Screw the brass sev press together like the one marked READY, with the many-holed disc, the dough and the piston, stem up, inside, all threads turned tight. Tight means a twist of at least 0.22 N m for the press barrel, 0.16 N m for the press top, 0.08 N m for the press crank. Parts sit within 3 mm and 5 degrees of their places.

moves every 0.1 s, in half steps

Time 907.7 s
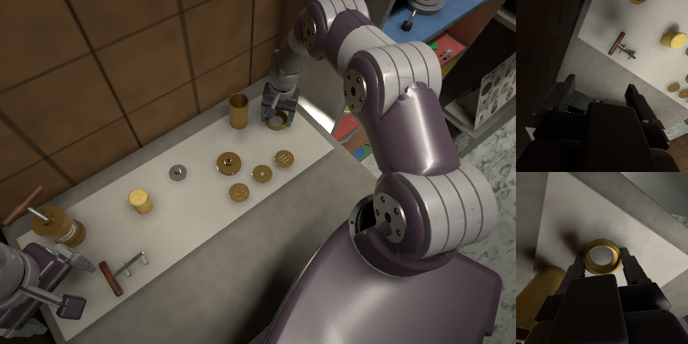C563 R523702397500600499598500480067e534587359 L429643265500600500550500586094e465534236

R501460497
R497436492
R494424480
R486430462500502500500
R477448444500504500500
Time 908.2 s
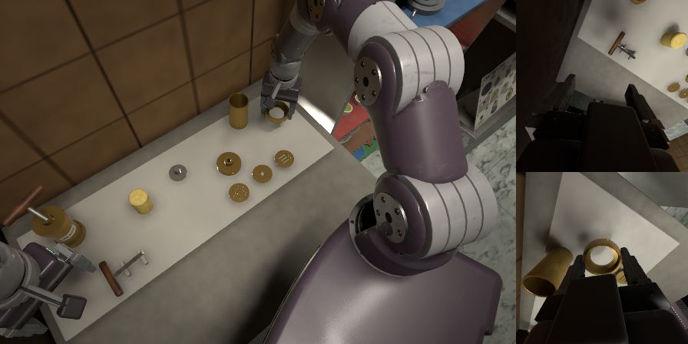C563 R521686392500600500598500479067e533572356 L429643265500600500550500586094e465534236

R465472421499506498500
R457490404499508498500
R452502393e449474471 Le500502500
R447506389498502501500
R439508392
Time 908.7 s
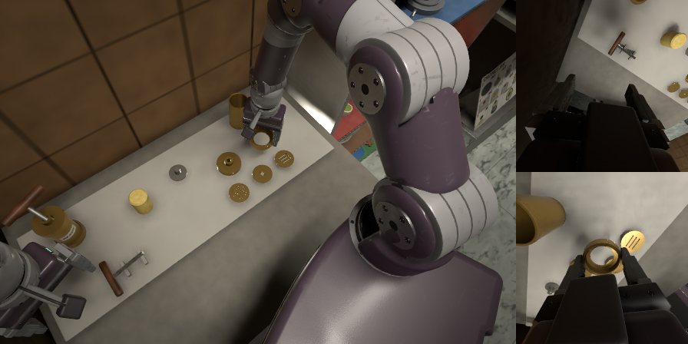C563 R509686367501600500597499475067e522562347 L429643265500600500550500586094e465534236

R432508399498498501500
R425508406498494501500
R417508413498492501500
R408508421499492503500
R400508426499492503500
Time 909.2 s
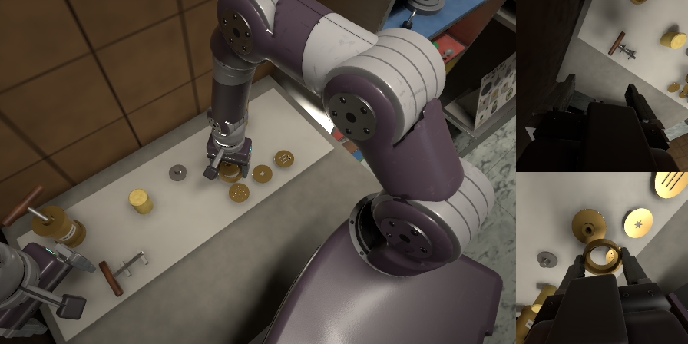C563 R488688345501600500598500480067e504563333 L429643265500600500550500586094e465534236

R397508430
R403510436500494500500
R432522451
R461530472499498503500
R486524490
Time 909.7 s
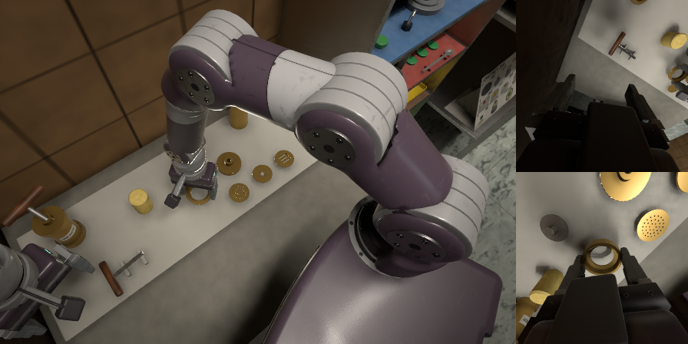C563 R471694333501600500598499483067e492570321 L428643265500600500550500586094e465534236

R496508498
hold
hold
R502512499
R500528500
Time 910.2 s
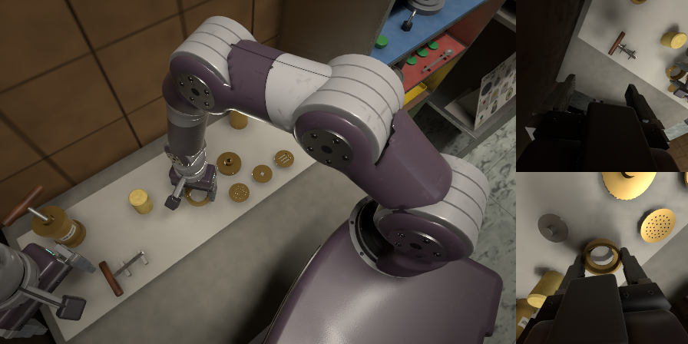C563 R471697333500600500599500483067e491572321 L429643265500600500550500586094e465534236

R500528500
R502520499
R503512498
R502506499500500500514
R502502499
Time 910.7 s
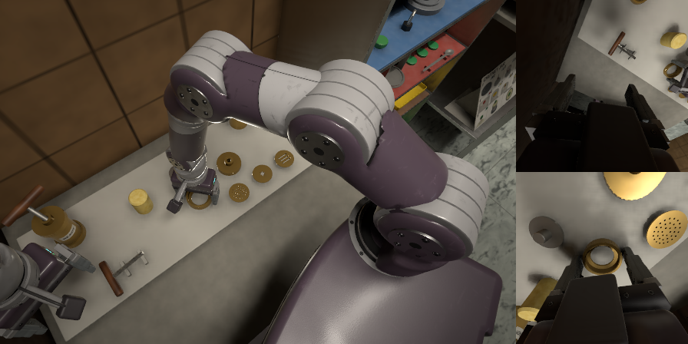C563 R470701333500600500599500483081e490578322 L429643265500600500550500586094e465534236

hold
hold
hold
hold
R501478497
R503456498
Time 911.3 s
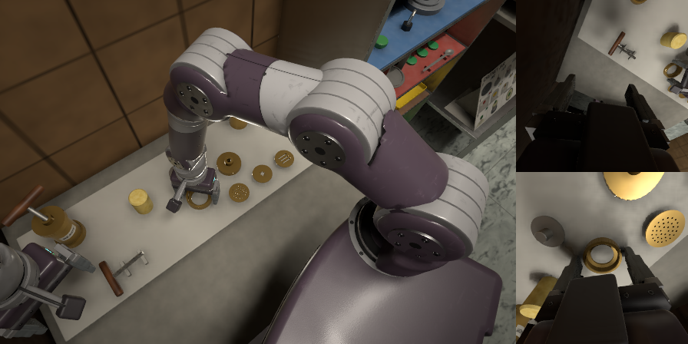C563 R470699333500600500599500483081e490577321 L428643265500600500550500586094e465534236

R516434499
R537424503500500500491
R568430507
R593444510500502500500
R603462511499504498500
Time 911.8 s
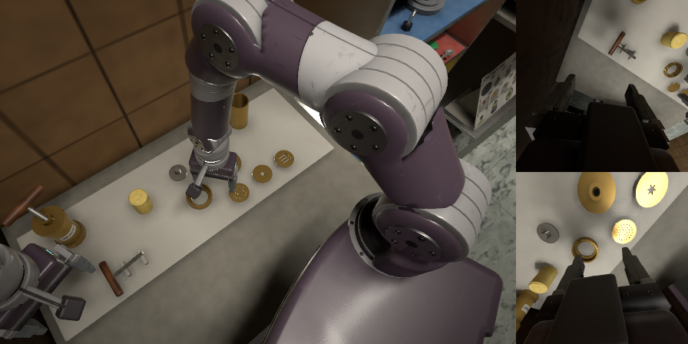C563 R485683335499600500598501482072e499559323 L429643265500600500550500586094e465534236

R598476510499504498500
R565502506
R530524503501502497500
R509524499
R503510498
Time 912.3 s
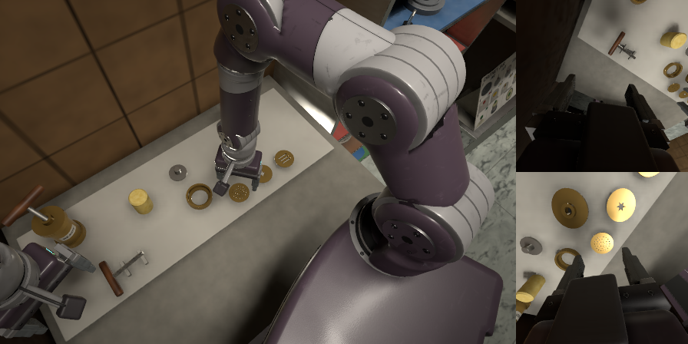C563 R496685336500600500598500480072e505558329 L428643265500600500550500586094e465534236

hold
hold
hold
hold
R502508499
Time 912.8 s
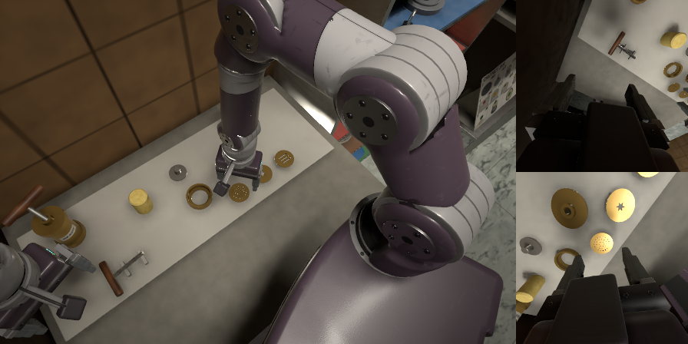C563 R497685336500600500598500480072e505558329 L429643265500600500550500586094e465534236

R502520499
R502538499e483536518 Le500502500
R501550497e478548521
R502552499e480552517
R502546499
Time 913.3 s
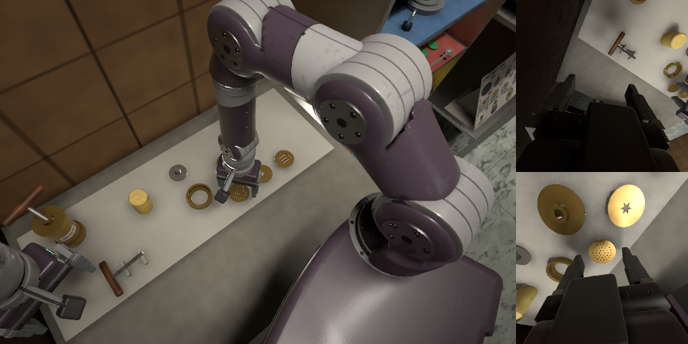C563 R497696336501600499598499480072e501568332 L428643265500600500550500586094e465534236

R502532499
R501518497501500502500
R501506497
hold
hold
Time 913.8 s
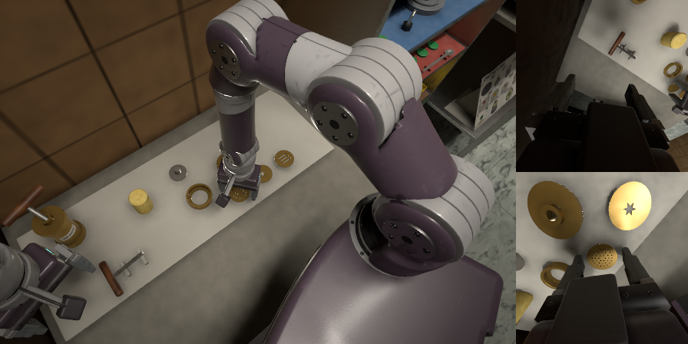C563 R497700336500600500598500480072e500573333 L429643265500600500550500586094e465534236

R502498499500500500471
hold
hold
hold
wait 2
R499472498
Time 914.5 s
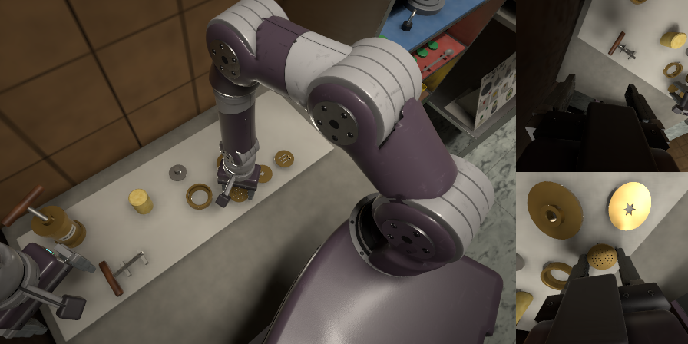C563 R497700336500600500598500480054e500573333 L429643265500600500550500586094e465534236

R492446498
R462436496500498500500
R428442491500496500500
R398454488
R386468487500496500500
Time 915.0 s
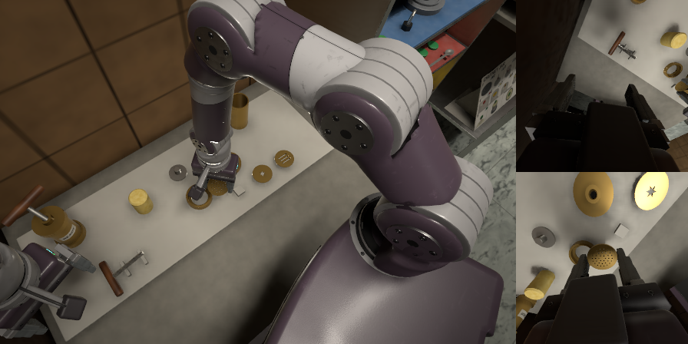C563 R481686335500600500598500482054e497562325 L429643265500600500550500586094e465534236

R410494488
R447516491
R478518495
hold
hold
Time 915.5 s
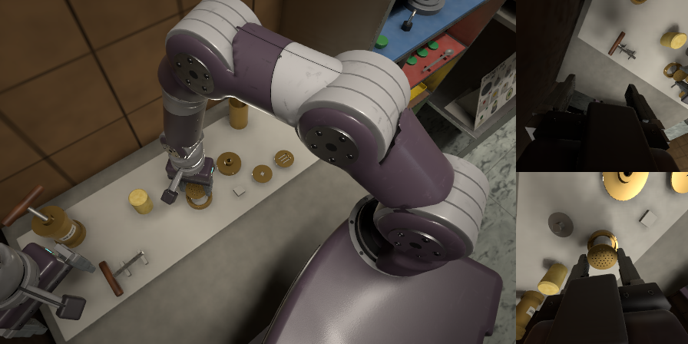C563 R470688333500600500599500483054e491565321 L429643265500600500550500586094e465534236

hold
R502510499
R502522499
R504532500500502500500
R504534500
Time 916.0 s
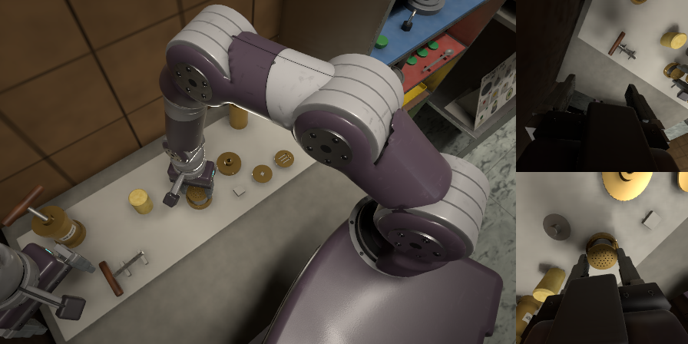C563 R471694333500600500598500482054e491569321 L428643265500600500550500586094e465534236

R504530500
R502520499
R502510499
R502504499500500500514
R502502499500500500510
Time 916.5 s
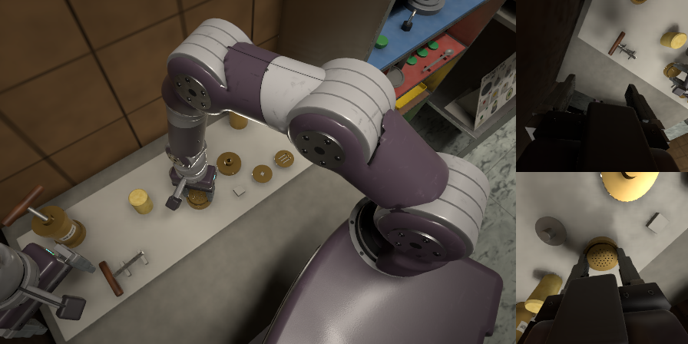C563 R471698333500600500598500482054e490574322 L428643265500600500550500586094e465534236

hold
hold
hold
hold
hold
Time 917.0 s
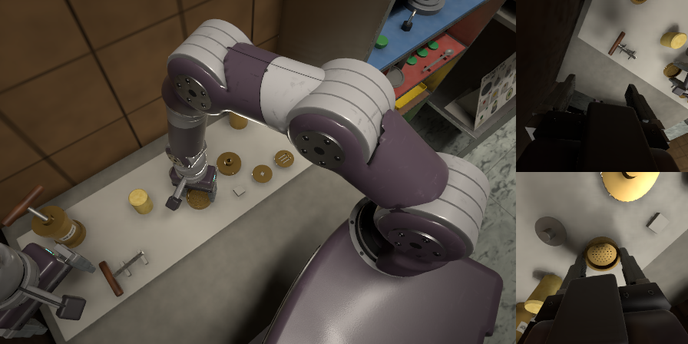C563 R471698333500600500598500482064e490574322 L428643265500600500550500586094e465534236

hold
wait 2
R501476497
R496452498500496500504
R475436494500482500500
R453432489500464500497
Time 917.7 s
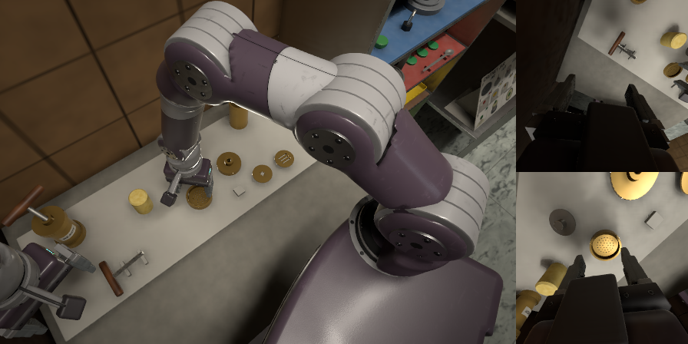C563 R467688333500600500600500490068e491567320 L429643265500600500550500586094e465534236

R428436483500448500500
R410440481500436500500
R402446479500432500500
R402448479500432500500
R413460481500440500500
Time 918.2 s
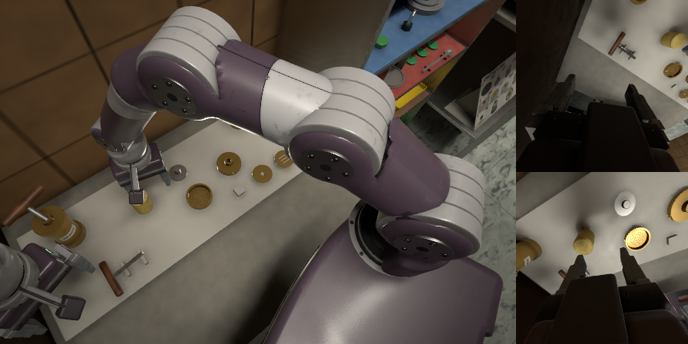C563 R446675328500600500591499541065e486563312 L428643265500600500550500586094e465534236

R428476486498450501500
R457502492498470501500
R482522494500488500500
R498522497501498502500
hold
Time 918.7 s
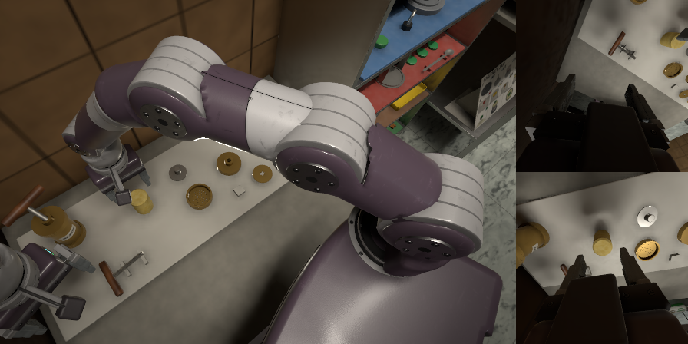C563 R435676326501600500578499562065e482570309 L428643265500600500550500586094e465534236

hold
R503498501
R503500501
R503508501
R503518501
